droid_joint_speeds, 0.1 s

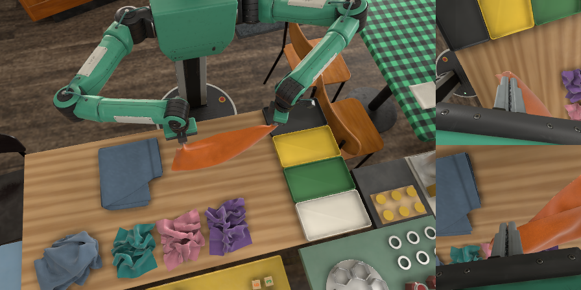R joints 92 38 -80 106 -86 100 -112, 554 -150 279, 0 1 -100, 0 100 1, 2. L joints 119 44 -115 107 -71 80 119, 559 219 282, 0 -1 -100, 89 -46 0, 2. Torso joints 647. Base. Camera 1034 -170 1293, -39 13 -91, 25 97 3

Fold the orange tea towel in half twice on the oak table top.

[0.01, 0.00, 0.01, -0.03, 0.00, 0.01, -0.02, 1.00, 0.00, 0.00, 0.00, -0.03, 0.01, 0.01, 0.01, 0.98, 0.001, 0.000, 0.000, 0.00]
